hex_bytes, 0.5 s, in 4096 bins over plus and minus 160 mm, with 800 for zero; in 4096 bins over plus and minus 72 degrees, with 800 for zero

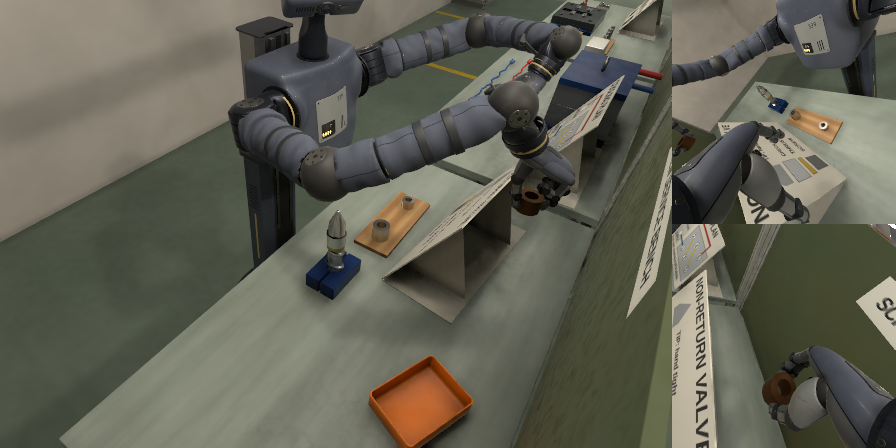R 381 506 654, 0 100 -1, 99 0 11, 34, tips 15 21 124, 24 70 125, 6 69 125, -10 43 56, -22 42 51. L 442 556 1026, 0 100 0, 88 0 47, 96, tips 15 12 123, 23 -106 124, 6 -106 125, -10 -40 66, -22 -39 59. Base. Camera 838, 3 66 75, 100 -5 0

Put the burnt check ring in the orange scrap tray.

5855AE82E7FC803A34CD3800800800800800800800800800800800800800800800800800800800800800000800800800800800800800800800800800800800800800800800800
